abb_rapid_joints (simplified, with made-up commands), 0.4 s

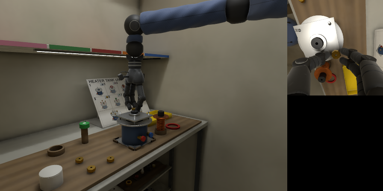R joints 100 30 -107 76 -80 11 149, 919 -242 157, 0 0 -100, 97 -25 0, 27, tips 0 -26 177, 15 24 178, -15 24 178. Torso joints 724. Base. Camera 369 310 344, 66 -73 -17, -74 -67 1
MoveAbsJ [99.8,30.2,-107.3,75.6,-80.0,10.9,149.5], v10, fine, tool0;
g_MoveTo 27.4;
Set_thumb [0.0,-25.9,176.8];
Set_index [15.2,24.0,178.2];
Set_middle [-15.2,23.9,177.8];
Set_torso [723.7];
Set_base [0.0,0.0,0.0];

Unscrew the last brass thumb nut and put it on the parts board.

MoveAbsJ [99.8,30.2,-107.3,75.6,-80.0,10.9,149.4], v10, fine, tool0;
g_MoveTo 12.6;
Set_thumb [0.0,-18.5,176.8];
Set_index [15.2,15.4,178.3];
Set_middle [-15.2,17.4,178.3];
